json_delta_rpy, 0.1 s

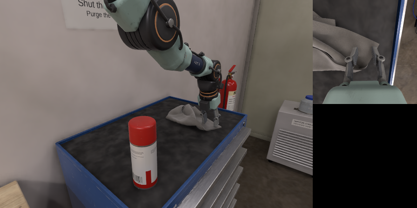R 606 -7 27, 30 0 -95, 0 -100 0, 38. Base. Camera -19 -264 354, 70 62 -36, 66 -75 -2

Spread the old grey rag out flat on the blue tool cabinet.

{"arm": {"position": {"x": 0.0, "y": -0.2, "z": -1.0}}}
